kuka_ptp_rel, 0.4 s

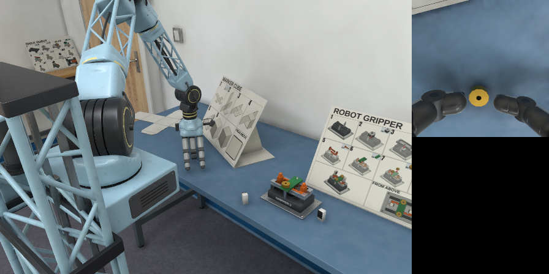R joints -43 52 -23 110 44 26 122, 614 253 16, 0 0 -100, -70 -71 0, 33, tips 0 -29 158, 30 125 157, 0 27 161, -30 124 158. Torso joints 580. Base. Camera -289 -628 717, 67 60 -44, 64 -77 -6

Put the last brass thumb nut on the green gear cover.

GRIP(17.8)
SET_thumb({thumb_x 0.0, thumb_y 3.6, thumb_z 0.0})
SET_middle({middle_x 0.0, middle_y -7.7, middle_z 0.1})
